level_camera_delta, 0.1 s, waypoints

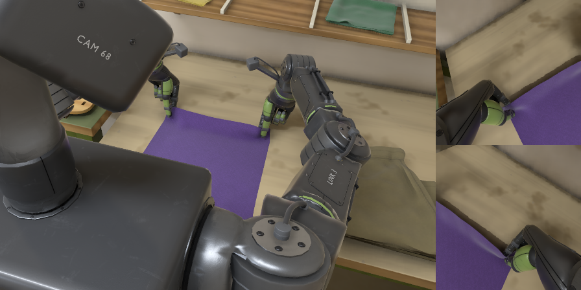R 140 675 782, -30 89 -35, 16 41 90, 0, tips 7 40 124, 18 45 123, 7 45 63, -10 43 56, -22 42 51. L -108 675 855, 8 89 -46, -35 -41 -84, 0, tips 14 -39 125, 17 -54 126, 7 -45 62, -10 -43 56, -22 -42 51. Base. Camera 696, 2 68 73, 100 -3 0

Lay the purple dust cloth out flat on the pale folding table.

R499497497501500499500t508511497i501492496 L499498497502500500500t502486495i502514495
